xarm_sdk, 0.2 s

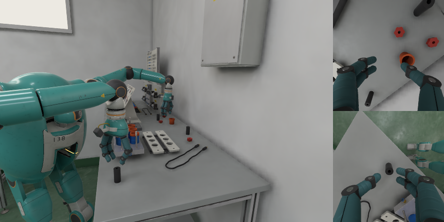R 490 -72 94, -4 0 -100, -100 4 4, 33, tips 0 -25 145, 12 25 147, -12 25 147. L 364 626 96, -2 -3 -100, 13 99 -3, 54, tips 0 36 145, 12 -34 147, -12 -35 146. Base. Camera 873 -506 390, -41 89 -22, 91 42 2
right.set_servo_cartesian([489.6, -71.8, 93.8, 177.8, 0.2, -92.0])
right.set_gripper_position(224)
right.move_thumb(0.0, -25.5, 145.4)
right.move_index(11.5, 24.9, 146.8)
right.move_middle(-11.5, 24.7, 147.0)
left.set_servo_cartesian([363.5, 626.5, 95.7, -178.0, -0.6, 172.2])
left.set_gripper_position(361)
left.move_thumb(0.0, 36.0, 145.2)
left.move_index(11.5, -34.4, 146.7)
left.move_middle(-11.5, -34.8, 146.4)
base.move(0.0, 0.0, 0.0)

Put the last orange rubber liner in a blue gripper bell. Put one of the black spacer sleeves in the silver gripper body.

right.set_servo_cartesian([489.5, -71.8, 93.9, 177.8, 0.2, -92.0])
right.set_gripper_position(221)
right.move_thumb(0.0, -25.8, 145.5)
right.move_index(11.5, 24.8, 146.9)
right.move_middle(-11.5, 24.5, 146.3)
left.set_servo_cartesian([363.8, 667.1, 90.0, -178.6, -0.7, 176.2])
left.set_gripper_position(363)
left.move_thumb(0.0, 36.3, 145.3)
left.move_index(11.5, -34.7, 146.8)
left.move_middle(-11.5, -35.0, 146.4)
base.move(0.0, 0.1, 0.0)
